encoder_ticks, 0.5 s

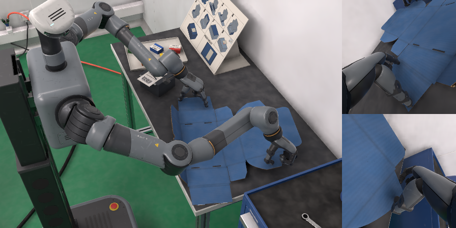R joints 55 40 -49 60 35 -76 39, 719 -354 48, -25 -25 -93, 94 -31 -17, 23, tips 18 19 109, 26 73 109, 6 44 73, -13 40 65. L joints 60 64 -84 112 42 -36 50, 573 105 14, 2 -1 -100, -83 56 -2, 72, tips 17 15 121, 29 -103 124, 6 -44 75, -13 -40 67. Torso joints 664. Base. Camera 49 -1138 1271, 23 67 -70, 94 -34 -2
2670,2507,1493,2729,2446,1180,2490,23,18,19,109,26,73,109,6,44,73,-13,40,65,2726,2774,1088,3319,2521,1633,2612,72,17,15,121,29,-103,124,6,-44,75,-13,-40,67,664,0,0,2048

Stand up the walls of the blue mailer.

2642,2532,1482,2793,2442,1168,2529,29,18,15,108,27,77,109,6,44,75,-13,40,67,2713,2767,1086,3309,2505,1640,2619,56,21,2,125,28,-90,127,6,-44,75,-13,-40,67,662,0,0,2048
